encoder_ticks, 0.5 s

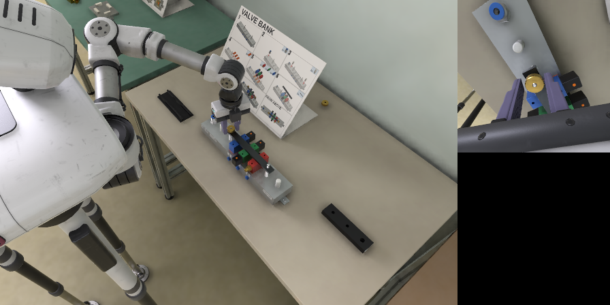R joints -70 109 89 127 74 79 -131, 617 34 101, 0 0 -100, 97 -25 0, 32. Torso joints 642. Base. Camera 180 -537 937, 36 48 -80, 80 -60 0
1248,3291,3062,3496,2890,2947,555,32,642,0,0,2048

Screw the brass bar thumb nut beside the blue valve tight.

1248,3291,3061,3497,2889,2948,556,0,642,0,0,2048
